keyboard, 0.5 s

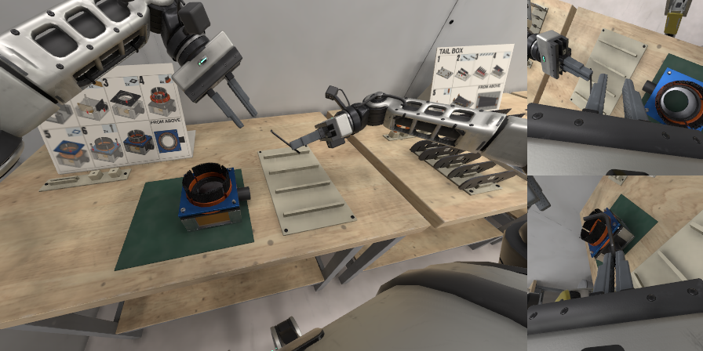R 81 264 376, -91 37 -17, 6 55 84, 5. L -37 160 323, 61 77 -21, -76 49 -43, 24. Base. Head -22 45. Camera 403, 0 71 71, 100 0 0

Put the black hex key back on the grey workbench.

R> d62 f37 w98 k5 e19 l25 x5
